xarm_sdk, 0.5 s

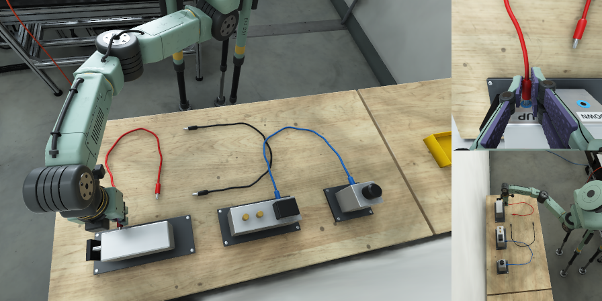R 790 -347 72, 0 0 -100, 0 100 0, 12. Camera 928 -151 675, -40 15 -90, 20 98 7
arm.set_servo_cartesian([789.5, -346.6, 71.7, 179.9, 0.1, 179.9])
arm.set_gripper_position(84)

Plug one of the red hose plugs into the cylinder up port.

arm.set_servo_cartesian([796.4, -346.2, 71.8, 180.0, 0.4, 179.9])
arm.set_gripper_position(0)
